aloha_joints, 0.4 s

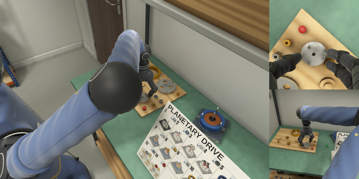R joints 143 24 -127 111 -63 40 41, 687 -107 63, 0 0 -100, -63 77 0, 55, tips 0 -39 177, 15 38 178, -15 38 178. Torso joints 340. Base. Camera 293 -747 844, 34 62 -71, 87 -49 -2
[2.491, 0.425, -2.223, 1.930, -1.093, 0.692, 0.713, 0.36, 0.000, -0.039, 0.177, 0.015, 0.038, 0.178, -0.015, 0.038, 0.178, 0.340, 0.000, 0.000, 0.000]

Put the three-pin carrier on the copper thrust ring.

[2.479, 0.428, -2.226, 1.942, -1.080, 0.672, 0.726, 0.36, 0.000, -0.040, 0.177, 0.015, 0.038, 0.179, -0.015, 0.038, 0.179, 0.340, 0.000, 0.000, 0.000]
